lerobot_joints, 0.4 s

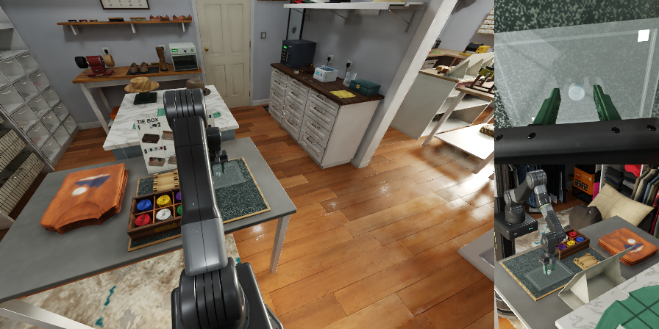R joints 6 59 66 0 55 -6, 662 -128 51, 0 0 -100, 1 100 0, 47. Torso joints 472. Base. Camera -87 -29 728, 72 -25 -65, -33 -94 0
{"j1.pos": 6.0, "j2.pos": 58.9, "j3.pos": 65.8, "j4.pos": 0.2, "j5.pos": 55.3, "j6.pos": -5.5, "grip.pos": 42, "t1.pos": 471.9, "forward.pos": 0.0, "left.pos": 0.0, "turn_left.pos": 0.0}

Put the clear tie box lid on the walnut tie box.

{"j1.pos": 5.9, "j2.pos": 60.2, "j3.pos": 65.9, "j4.pos": 0.2, "j5.pos": 53.8, "j6.pos": -5.4, "grip.pos": 42, "t1.pos": 471.9, "forward.pos": -0.1, "left.pos": 0.0, "turn_left.pos": 0.0}
